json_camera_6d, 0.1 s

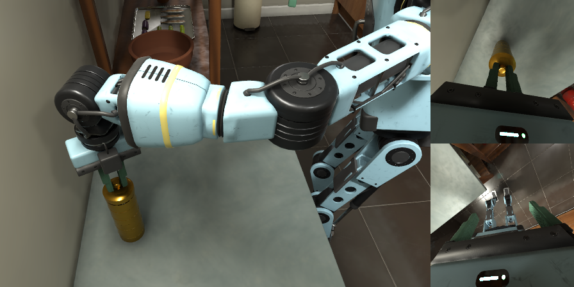R 223 -421 960, 0 70 72, 27 -69 67, 110. L -192 74 661, 0 70 72, 88 -34 34, 17. Base. Camera 711, 0 -70 -72
{"right": {"position": [0.223, -0.421, 0.960], "rotation": [-0.964, -0.192, 0.184, 0.266, -0.691, 0.672], "gripper": 0.110}, "left": {"position": [-0.192, 0.074, 0.661], "rotation": [-0.479, -0.629, 0.612, 0.878, -0.343, 0.335], "gripper": 0.017}, "base": [0.000, 0.000, 0.000]}

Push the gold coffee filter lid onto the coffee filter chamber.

{"right": {"position": [0.223, -0.421, 0.960], "rotation": [-0.964, -0.192, 0.184, 0.266, -0.691, 0.672], "gripper": 0.110}, "left": {"position": [-0.192, 0.080, 0.667], "rotation": [-0.479, -0.629, 0.612, 0.878, -0.342, 0.336], "gripper": 0.008}, "base": [0.000, 0.000, 0.000]}
